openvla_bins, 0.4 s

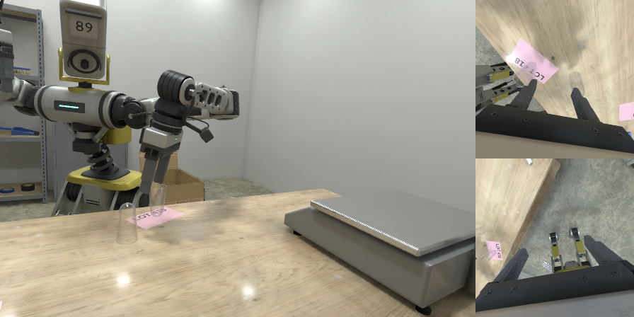R -570 -167 672, -9 98 19, -97 -13 22, 110. L -184 51 646, -29 93 21, -11 19 -98, 68. Camera 298, 9 -98 -19

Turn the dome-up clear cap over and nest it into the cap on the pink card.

128 128 128 128 128 128 255 137 137 106 134 110 183 166
